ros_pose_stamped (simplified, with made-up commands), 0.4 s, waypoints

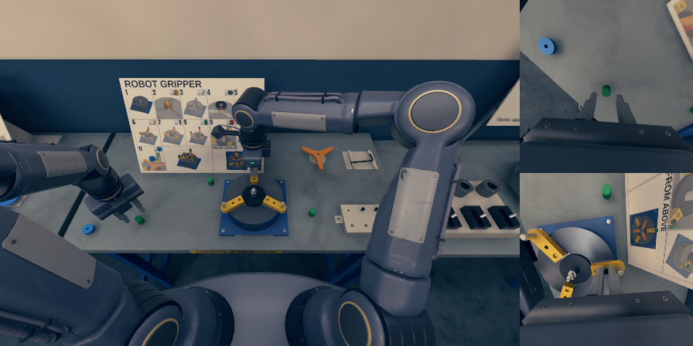R 442 17 104, 0 0 -100, 100 -4 0, 9. L 326 353 60, 0 0 -100, 70 -71 0, 35. Base. Head 0 54. Camera 45 1 647, 58 0 -81, 0 -100 0
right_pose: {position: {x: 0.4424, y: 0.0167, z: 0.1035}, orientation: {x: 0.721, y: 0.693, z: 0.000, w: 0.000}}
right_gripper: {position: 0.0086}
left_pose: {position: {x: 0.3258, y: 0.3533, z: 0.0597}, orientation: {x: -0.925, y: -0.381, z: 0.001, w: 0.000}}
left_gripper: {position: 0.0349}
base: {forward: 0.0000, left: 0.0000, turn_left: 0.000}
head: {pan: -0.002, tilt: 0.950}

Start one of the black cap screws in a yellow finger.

right_pose: {position: {x: 0.4425, y: 0.0162, z: 0.1033}, orientation: {x: 0.949, y: 0.315, z: -0.001, w: 0.000}}
right_gripper: {position: 0.0004}
left_pose: {position: {x: 0.3261, y: 0.3536, z: 0.0597}, orientation: {x: -0.925, y: -0.380, z: 0.001, w: 0.000}}
